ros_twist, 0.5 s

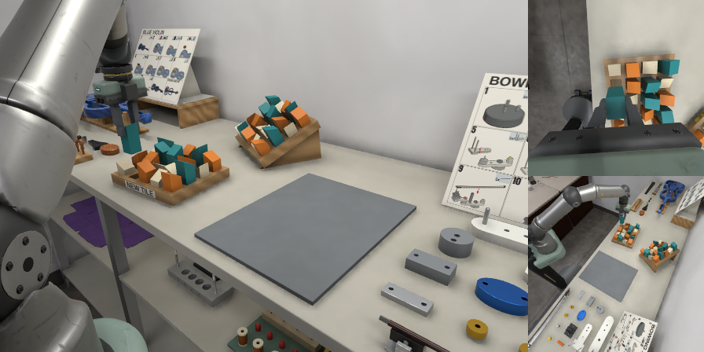R 680 -147 155, 0 0 -100, 52 -85 0, 31. Base. Camera -256 -128 406, 85 -34 -41, -38 -92 -4

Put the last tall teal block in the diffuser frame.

twist: {linear: {x: 0.000, y: 0.000, z: -0.109}, angular: {x: 0.00, y: 0.00, z: -0.02}}
gripper: {position: 0.021}
cmd_vel: {linear: {x: 0.000, y: 0.000}, angular: {z: 0.000}}
